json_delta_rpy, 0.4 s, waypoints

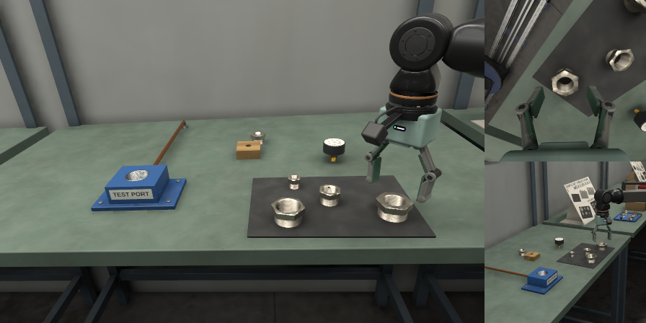R 817 -502 62, 0 0 -100, 69 -73 0, 74. Base. Camera 1031 -19 354, 8 -90 -44, -100 -6 -6

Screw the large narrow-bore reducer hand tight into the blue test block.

{"arm": {"position": {"x": 1.9, "y": 2.1, "z": -30.0}, "rotation": {"roll": -0.4, "pitch": 0.1, "yaw": 0.5}}}
